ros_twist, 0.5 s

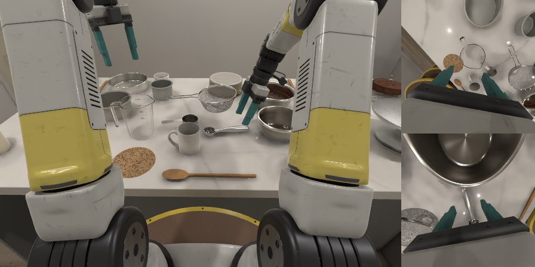R 633 -154 74, -5 27 -96, -99 -17 0, 70. L 607 259 303, -10 -10 -99, 71 -71 0, 80. Camera -48 1 506, 80 1 -61, 1 -100 0

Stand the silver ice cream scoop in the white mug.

right_twist: {linear: {x: 0.000, y: 0.013, z: -0.085}, angular: {x: 0.00, y: 0.00, z: 0.02}}
right_gripper: {position: 0.070}
left_twist: {linear: {x: 0.000, y: 0.000, z: 0.000}, angular: {x: 0.00, y: 0.00, z: 0.00}}
left_gripper: {position: 0.080}
